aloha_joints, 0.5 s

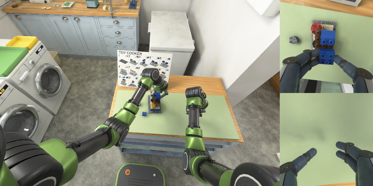R joints 5 10 92 -40 -97 -99, 522 -329 76, 0 0 -100, 4 100 0, 42, tips 0 -30 145, 12 29 146, -12 29 146. L joints -25 28 77 34 -83 121, 592 -78 143, 1 1 -100, 8 -100 -1, 28, tips 0 24 145, 12 -21 147, -12 -21 146. Torso joints 770. Base. Camera 107 5 884, 56 5 -83, 9 -100 0
[-0.431, 0.486, 1.340, 0.587, -1.450, 2.119, 0.22, 0.000, 0.024, 0.145, 0.012, -0.021, 0.147, -0.012, -0.021, 0.146, 0.083, 0.171, 1.602, -0.705, -1.699, -1.732, 0.34, 0.000, -0.030, 0.145, 0.012, 0.029, 0.146, -0.012, 0.029, 0.146, 0.770, 0.000, 0.000, 0.000]

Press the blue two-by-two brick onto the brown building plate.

[-0.426, 0.491, 1.323, 0.588, -1.427, 2.114, 0.10, 0.000, 0.017, 0.144, 0.012, -0.016, 0.145, -0.012, -0.017, 0.145, 0.083, 0.171, 1.601, -0.705, -1.699, -1.732, 0.33, 0.000, -0.030, 0.145, 0.012, 0.029, 0.146, -0.012, 0.029, 0.146, 0.770, 0.000, 0.000, 0.000]
